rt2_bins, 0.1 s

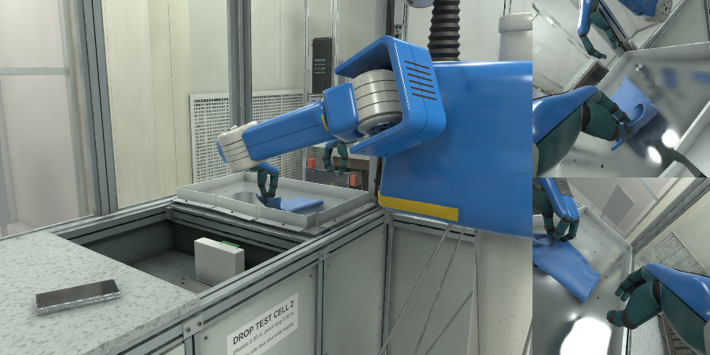R 465 -264 118, 5 -1 -100, 98 -21 5, 30, tips 15 24 124, 21 69 125, 4 70 125. L 590 -72 46, -2 -7 -100, 22 97 -7, 0, tips 15 -36 126, 22 -53 126, 1 -50 126. Base. Camera -297 1019 418, 62 -75 -21, -77 -63 -1

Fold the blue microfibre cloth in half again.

0 128 128 128 128 128 128 173 128 128 128 128 128 128 128 128 128 128 129 126 128 128 128 255 128 128 128 128 128 128 128 128 128 128 128 128
